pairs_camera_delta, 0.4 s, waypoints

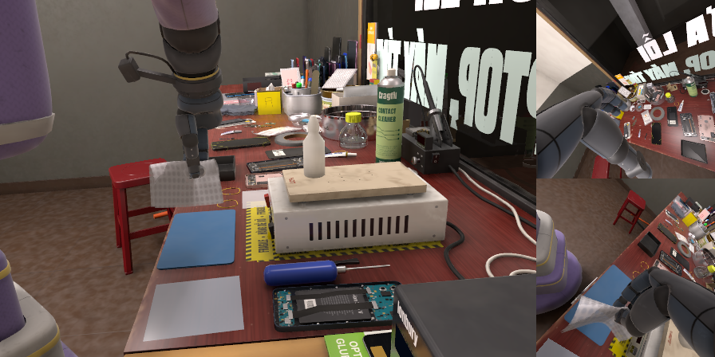R -105 -14 623, 6 100 2, -5 -2 100, 0, tips 17 29 104, 26 37 105, 7 37 105. L -218 -606 778, 5 94 33, -66 28 -69, 83, tips 17 11 104, 26 -92 107, 7 -92 107. Camera 315, -6 -94 -34

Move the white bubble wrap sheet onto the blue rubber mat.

R: position x=+2 y=+15 z=+1 rotation rx=-17.4 ry=+1.6 rz=-1.3 thumb thumb_x=+4 thumb_y=+27 thumb_z=-13 index index_x=+0 index_y=-18 index_z=-13 middle middle_x=+0 middle_y=-9 middle_z=-6 | L: position x=+0 y=+0 z=+0
